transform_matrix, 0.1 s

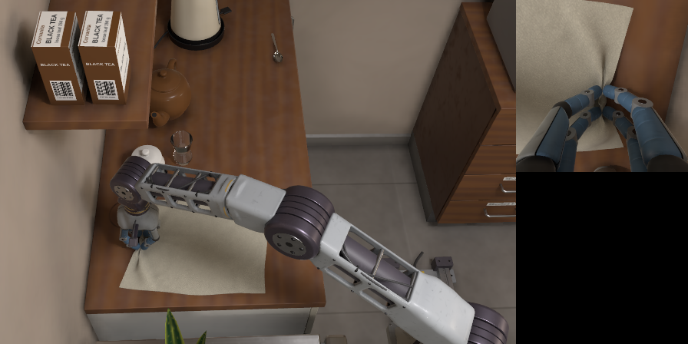R 975 -341 901, 5 -1 -100, 100 -3 5, 0, tips 18 -7 148, 18 9 148, -18 8 149, -18 -8 148. Camera 781 403 2211, -6 -58 -81, -100 5 4
matrix: 0.033 0.998 0.047 0.975 0.999 -0.033 -0.006 -0.341 -0.005 0.047 -0.999 0.901; gripper: 0.000; thumb: 0.018 -0.007 0.148; index: 0.018 0.009 0.148; middle: -0.018 0.008 0.149; ring: -0.018 -0.008 0.148

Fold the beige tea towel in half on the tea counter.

matrix: 0.024 0.987 0.161 0.960 1.000 -0.024 -0.006 -0.341 -0.002 0.161 -0.987 0.917; thumb: 0.018 0.003 0.143; index: 0.018 -0.006 0.141; middle: -0.018 -0.008 0.141; ring: -0.018 0.007 0.141
